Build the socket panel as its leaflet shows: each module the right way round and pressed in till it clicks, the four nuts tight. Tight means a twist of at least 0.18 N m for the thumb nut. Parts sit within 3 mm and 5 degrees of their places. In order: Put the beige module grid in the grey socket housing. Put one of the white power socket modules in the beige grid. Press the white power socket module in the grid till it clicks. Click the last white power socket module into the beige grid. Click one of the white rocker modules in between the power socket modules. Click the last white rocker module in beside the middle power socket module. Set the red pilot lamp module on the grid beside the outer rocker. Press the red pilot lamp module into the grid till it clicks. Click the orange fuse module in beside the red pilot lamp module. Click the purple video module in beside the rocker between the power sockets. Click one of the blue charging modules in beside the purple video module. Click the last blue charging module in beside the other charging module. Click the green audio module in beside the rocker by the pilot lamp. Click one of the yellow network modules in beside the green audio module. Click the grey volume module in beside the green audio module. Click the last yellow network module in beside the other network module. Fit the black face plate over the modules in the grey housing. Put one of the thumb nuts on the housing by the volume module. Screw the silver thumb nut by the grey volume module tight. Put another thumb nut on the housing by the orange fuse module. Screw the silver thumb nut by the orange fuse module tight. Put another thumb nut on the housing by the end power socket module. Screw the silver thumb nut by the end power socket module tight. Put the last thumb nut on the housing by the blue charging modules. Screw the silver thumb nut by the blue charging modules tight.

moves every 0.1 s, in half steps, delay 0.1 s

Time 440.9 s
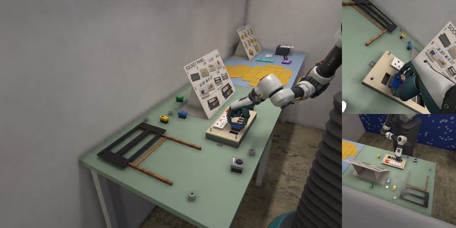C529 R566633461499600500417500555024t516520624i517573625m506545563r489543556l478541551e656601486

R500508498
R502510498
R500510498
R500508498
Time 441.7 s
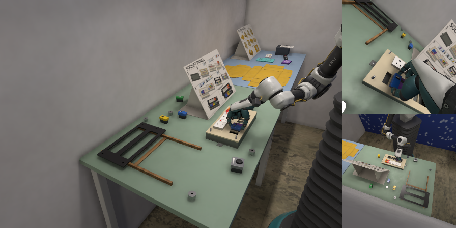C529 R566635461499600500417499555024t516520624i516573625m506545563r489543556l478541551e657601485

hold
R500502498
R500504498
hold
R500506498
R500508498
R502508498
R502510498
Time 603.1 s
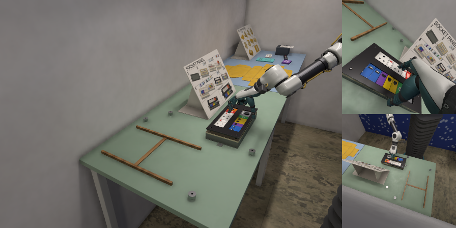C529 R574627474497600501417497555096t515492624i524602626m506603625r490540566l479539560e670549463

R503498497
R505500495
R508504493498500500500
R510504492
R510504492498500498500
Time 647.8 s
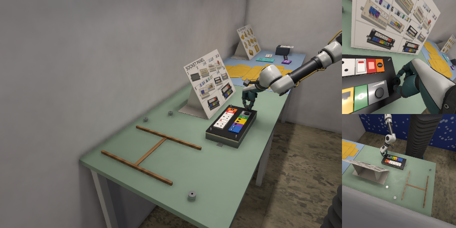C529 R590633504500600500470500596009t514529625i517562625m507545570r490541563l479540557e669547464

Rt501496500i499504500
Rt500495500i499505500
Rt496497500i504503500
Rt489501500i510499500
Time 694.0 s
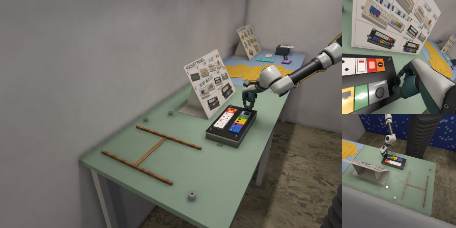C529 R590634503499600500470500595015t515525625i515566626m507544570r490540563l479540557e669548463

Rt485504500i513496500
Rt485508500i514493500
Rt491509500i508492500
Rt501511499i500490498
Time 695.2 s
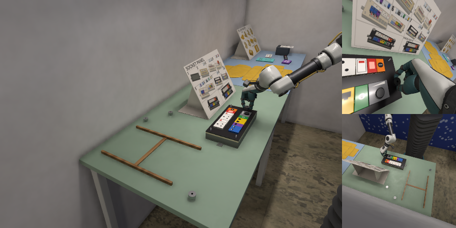C529 R590634503499600500470500595004t502533624i524560626m507544570r490540563l479540557e669549463

Rt515510497i495490496
Ri496489496
hold
Rt510507499i498492498
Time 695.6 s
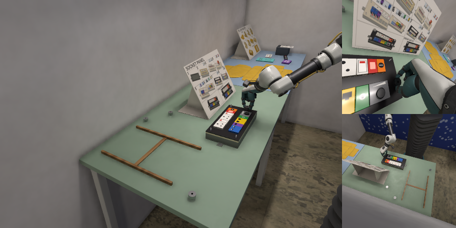C529 R589634503499600500470500595007t506530624i518562626m507544570r490540563l479540557e669549463

Rt510499500i498501499
Rt511494501i498506500
Rt508495501
hold
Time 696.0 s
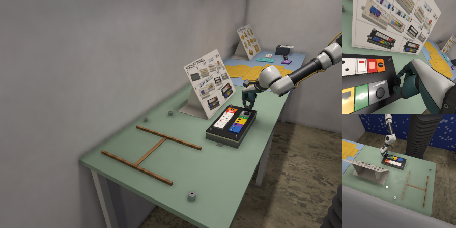C529 R590634503499600500470500595014t514526625i515566626m507544570r490540563l479540557e669549463

Rt500498500
Rt499499500i500501500
Rt500501500i500501500
Rt500501500m500500502r500500501
Rt500501499r500500503l500499502
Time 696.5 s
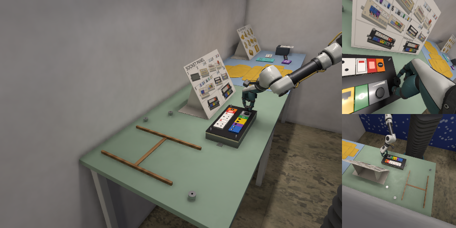C529 R590634503500600500470500596017t515524625i515568626m507544571r490540564l479540557e669549463

Rm500500502
Rt500498500i500503500m500500502
Rt500498500
hold
R498498500
hold
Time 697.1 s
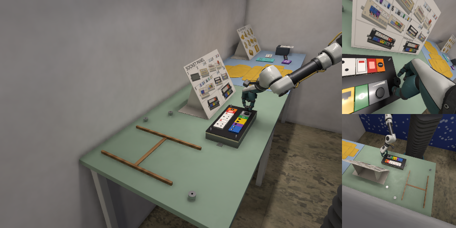C529 R590634503500600500470500596020t515523624i515571626m507544574r490540566l479539559e669549463

R498498498
R501498496
hold
hold
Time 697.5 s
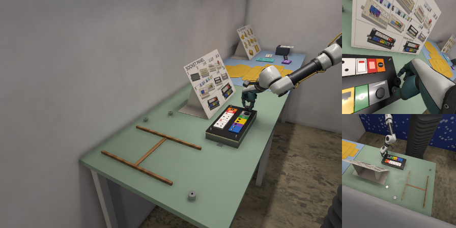C529 R590634503500600500471500596020t515523624i515571626m507544574r490540566l479539559e669549463

R500498498
hold
hold
R498498498
hold
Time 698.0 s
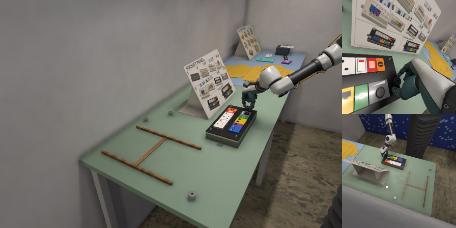C529 R590635503500600500470500596020t515523624i515571626m507544574r490540566l479539559e669550463

hold
R500498498
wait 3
R498494498
hold
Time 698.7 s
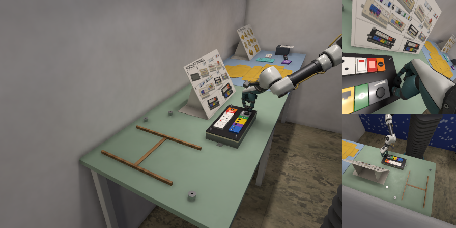C529 R590635503499600500470500596020t515523624i515571626m507544574r490540566l479539559e669550462

R498492498
R500492498
R500492498
R498492498
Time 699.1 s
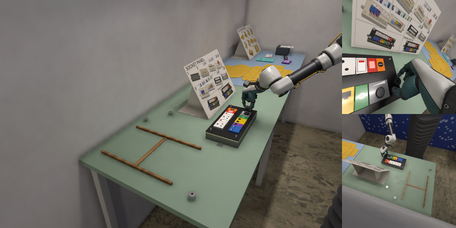C529 R590634503500600500471500596020t515523624i515571626m507544574r490540566l479539559e669549463

hold
hold
hold
R500496498t500506500i500493500
hold
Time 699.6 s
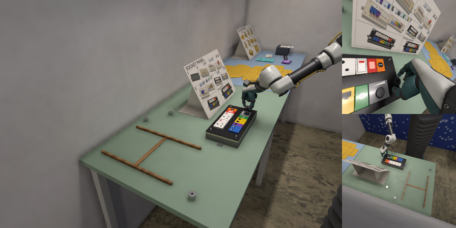C529 R590634503500600500470500596020t515523624i515571626m507544574r490540566l479539559e669548463

Ri500493500
Rt500499500i501493500
Rt500502499i500496499
Rt500507498i501492497m500500499r500500498l500500499
Rt501512497i502488496m500500497r500500497l500500497
Rt501514497i502486496
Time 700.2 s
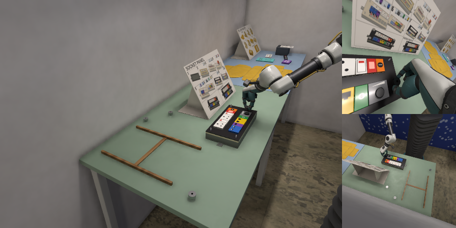C529 R590634503500600500470500596012t515527624i515564626m507544574r490540566l479539559e669548463

Rt501513497m500500497r500500497l501500497
Rm500500497r500500497l501500498
Rm500500497l500500498
Rm500500497r500500497l500500498
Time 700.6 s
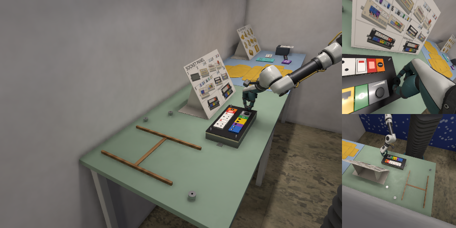C529 R590634503500600500471500596011t515528624i515563626m507544570r490540562l480539556e669548463

hold
Rm500500497r500501497l500501498
hold
Rm500500497r500501498
hold
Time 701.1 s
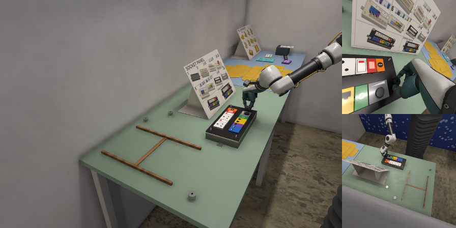C529 R590634503500600500471500596011t515528624i515563626m507544565r490541558l479540552e669548463

Rm500501498r500501498l500501499
hold
hold
Rr500501499l500501499
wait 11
R498496498500506500500
R498496498500520500500
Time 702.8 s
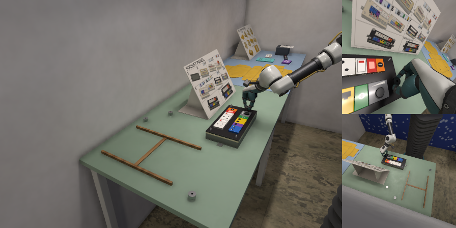C529 R590634503500600500471500596011t515528624i515563626m507545563r490542556l479542550e669548463

R498496498500530500500
R500496498500534500500
R500496498500534500500t502510497i502489496
R500496498500534498500t503506499i501493498
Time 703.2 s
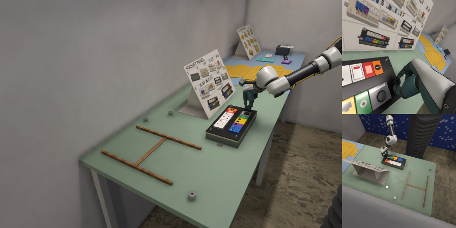C529 R590634503499600500489500599011t513528624i515563626m507545563r490542556l479542550e667553461

R500496498500534498500t504508499i501492498l500500501
R501496496500534500500t505510498i501491498
R501496496500536500500t505511497i501490497
R500498498500536500500t505512497i501488496
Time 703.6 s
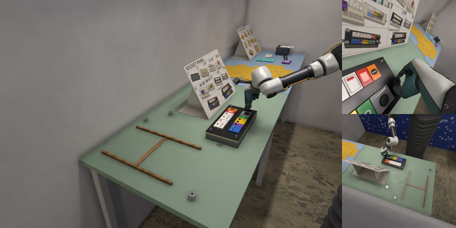C529 R590634503499600500512500599010t513528624i516563626m507545563r490542556l479542551e663559457

R498498498500536498500t505512497
R500496498500534498500t507512497
R501496496500530500500
R500496498500522500500t510513497
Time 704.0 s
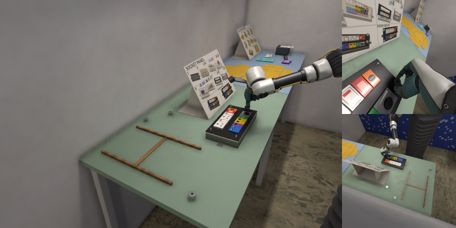C529 R590634504500600500535500594010t510529624i515562625m507545563r490542556l478542551e657565453

R500496498500516500500
R496496499500512500500
R498496502502512500500
R498496500502512500500
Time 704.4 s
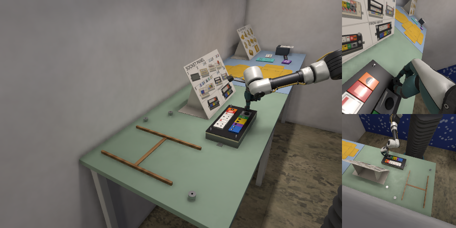C529 R591634503500600500545500589009t512529624i515562625m507545563r490542556l478542551e654566451

R498494500502512500500
R496494501500510500500
R498494500500510500500
R498494500502516500500t509512497i501491497
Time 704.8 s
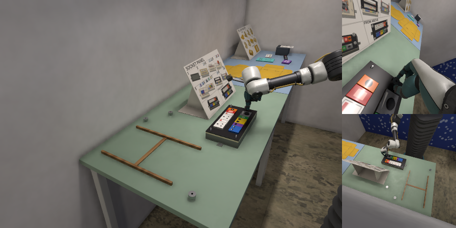C529 R591634503500600500551500586009t512529624i515561625m507545563r490542556l478542551e652567451

R498494500502526500500
R498494500502532500500
R496494499500526500500
R496496501500514500500
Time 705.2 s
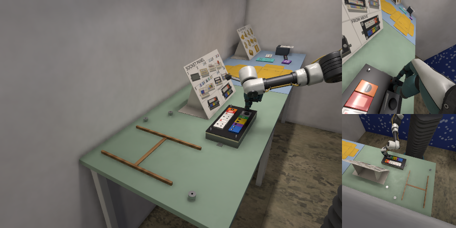C529 R592634503501600500565499576009t513529624i516560625m507545563r490542556l478542551e648568449

hold
R495494503502502502500
hold
R495494503
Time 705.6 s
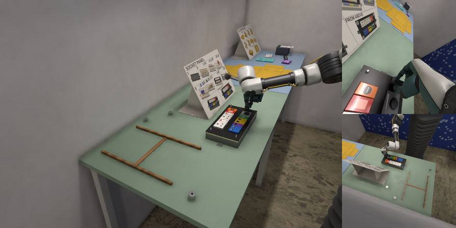C529 R592634502500600500568500573008t513530624i516561625m507545563r490542556l478542551e646569448

R498498498500500500500t507509498i501494498
Rt502503499i500498499
Rt500499500i500501500
R498496502t499496500i500503500
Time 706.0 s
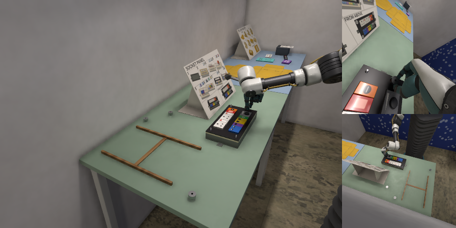C529 R592634502501600499568500573008t513530624i516561625m507545563r490542556l478542551e646569448

Rt500495500i500503500
hold
hold
Rt501500500i500502500m500499505r500498503l500500502
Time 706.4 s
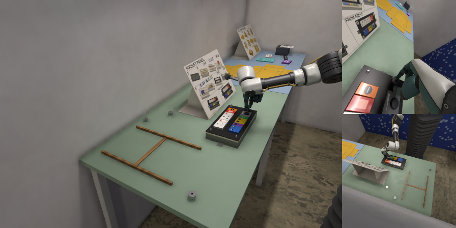C529 R592634502500600499568500573014t513525624i515564625m507545563r490542556l478542551e646569448

Ri500503501m499499506r500498506l500499503
Rt502500501m499500506r500499505l500499503
Rm500500502r500500503l501497504
Rm500500502r500500502
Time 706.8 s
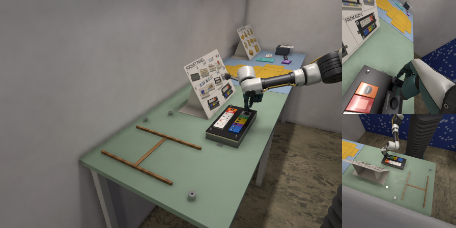C529 R592634502500600500568500573016t514525624i516568626m506544569r490541561l478541554e646569448

Rm500500502r500500502l500499503
Ri499500500r500500502l500500502
Rm500500502r500500502
Rm500500502r500500502l500500502
Rm500500502r500500502
Rm500500502
hold
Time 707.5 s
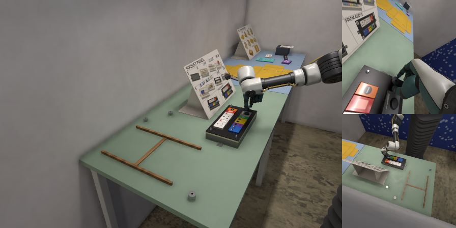C529 R592634502500600500568500573016t515525624i515568626m506544573r490541566l479539560e646569449

hold
hold
R502496498
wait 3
R498496498500488500500
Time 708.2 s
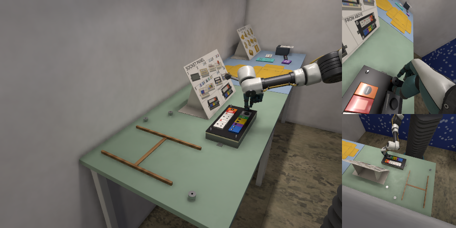C529 R592634502500600500568500573016t515525625i515568626m506544573r490541566l479539560e646568449

R497496497500468500500
R497496495500452500500
R497496495500446500500
R497496493500446500500
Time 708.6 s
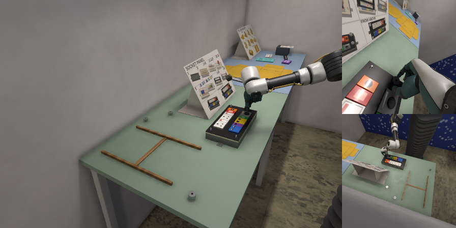C529 R591634502501600500551500586016t515525625i515568626m506544573r490541566l479539560e651567450

R497496495500446500500m500500501
R499498496500448500500
R497496495500448502500
R497496495500450502500
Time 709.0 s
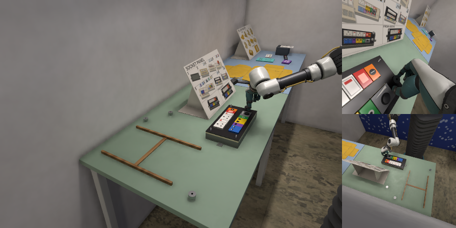C529 R591634502501600500517500599016t515525625i514569626m507544574r490541566l479539560e661563455

R497496495500450502500i501499499
R497498495500452500500i501497499
R497496495500452500500
R497496497500462500500i501496499
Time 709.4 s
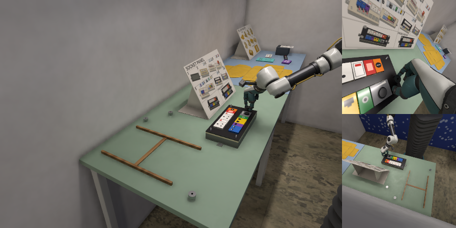C529 R591634502501600500484500599017t515525624i515571625m507544574r490541566l479539560e667554460

Ri501495499
hold
R495496495i501494500
hold
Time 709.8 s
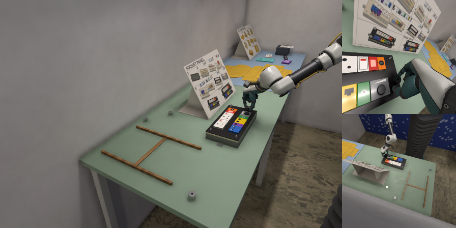C529 R591634502501600500471500596017t515525624i515571625m507544574r490541566l479539560e669549463

R495496497i501493499
hold
Ri501492499
hold
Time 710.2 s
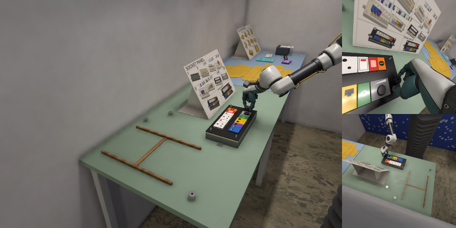C529 R590634502501600500471500596017t515525624i514570626m507544574r490541566l479539560e669549463

Ri502492499
Ri502492498
Rt500505500i501494499
Ri500496499
R497496495t500505500i500498500
R498496498t500505500
Rt500504500
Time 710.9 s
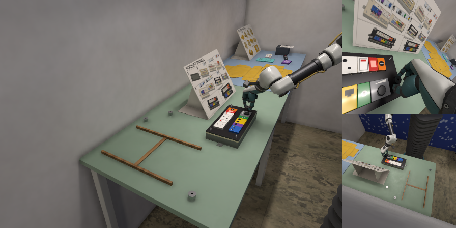C529 R590634502501600500471500596012t515530625i514570626m507544574r490541566l479539560e669549463

R498496500500500500500t500504500
Rt500505500
Rt500503499i501493499
Rt501507497i502488497m500500498r500500498l500500498
Rt501511496i502485496m500500497r500500497l501500497
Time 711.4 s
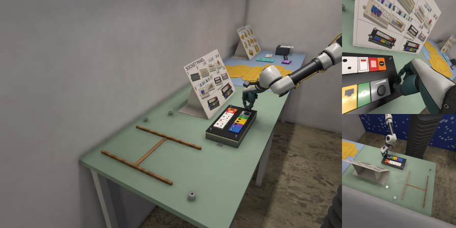C529 R590634502501600500471500596009t515533625i514570626m507544574r490541566l479539560e669549463

Rt501513496i503484496m500500497
R498496498m500500497r500500497l501501497
Rm500500497r500500497
Rm500500497l500500498
R498496498m500500497r500500497l500500498
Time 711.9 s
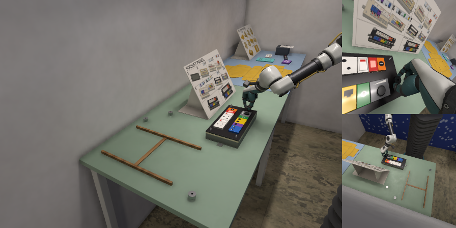C529 R590634502501600500471500596008t516533624i515568626m507544570r490541561l479540555e669549463

hold
Rm500500497r500501497l500501498
hold
R500496498m500500497l500501498
Rm500500497r499501498
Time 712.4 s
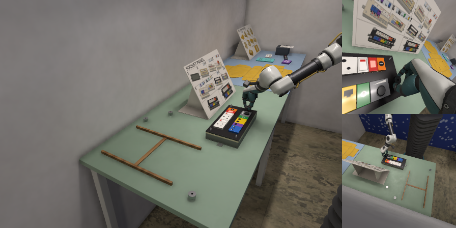C529 R590634502501600500471500596008t516533624i515568626m507544565r490541558l479540552e669549463

hold
hold
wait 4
R498496498500510500500
R498496498500526500500
